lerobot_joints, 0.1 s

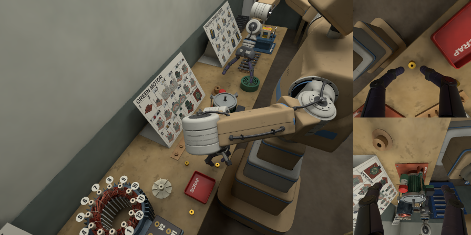R joints 108 45 -112 131 -42 3 1, 312 -116 181, 5 54 -84, -100 9 0, 126, tips 0 -75 146, 0 74 147. L joints 103 46 -138 134 -54 -19 39, 242 309 37, 0 0 -100, 64 76 0, 33, tips 0 25 146, 0 -25 146. Torso joints 539. Base. Camera 124 745 862, 38 -54 -76, -87 -48 -9
{"right_j1.pos": 108.0, "right_j2.pos": 45.2, "right_j3.pos": -112.0, "right_j4.pos": 131.2, "right_j5.pos": -41.9, "right_j6.pos": 2.9, "right_j7.pos": 1.0, "right_grip.pos": 100, "right_thumb_x.pos": 0.0, "right_thumb_y.pos": -74.8, "right_thumb_z.pos": 145.8, "right_index_x.pos": 0.0, "right_index_y.pos": 74.1, "right_index_z.pos": 146.7, "left_j1.pos": 103.0, "left_j2.pos": 45.5, "left_j3.pos": -137.9, "left_j4.pos": 134.2, "left_j5.pos": -54.1, "left_j6.pos": -19.3, "left_j7.pos": 38.5, "left_grip.pos": 27, "left_thumb_x.pos": 0.0, "left_thumb_y.pos": 25.4, "left_thumb_z.pos": 146.3, "left_index_x.pos": 0.0, "left_index_y.pos": -24.6, "left_index_z.pos": 146.3, "t1.pos": 539.1, "forward.pos": 0.0, "left.pos": 0.0, "turn_left.pos": 0.0}

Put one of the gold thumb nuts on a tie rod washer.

{"right_j1.pos": 108.3, "right_j2.pos": 45.2, "right_j3.pos": -111.8, "right_j4.pos": 131.3, "right_j5.pos": -42.1, "right_j6.pos": 3.1, "right_j7.pos": 1.3, "right_grip.pos": 100, "right_thumb_x.pos": 0.0, "right_thumb_y.pos": -74.7, "right_thumb_z.pos": 145.8, "right_index_x.pos": 0.0, "right_index_y.pos": 73.6, "right_index_z.pos": 146.8, "left_j1.pos": 101.4, "left_j2.pos": 46.3, "left_j3.pos": -135.9, "left_j4.pos": 133.9, "left_j5.pos": -55.5, "left_j6.pos": -19.7, "left_j7.pos": 38.3, "left_grip.pos": 19, "left_thumb_x.pos": 0.0, "left_thumb_y.pos": 20.7, "left_thumb_z.pos": 145.8, "left_index_x.pos": 0.0, "left_index_y.pos": -19.6, "left_index_z.pos": 145.8, "t1.pos": 537.5, "forward.pos": 0.0, "left.pos": -0.1, "turn_left.pos": 0.0}
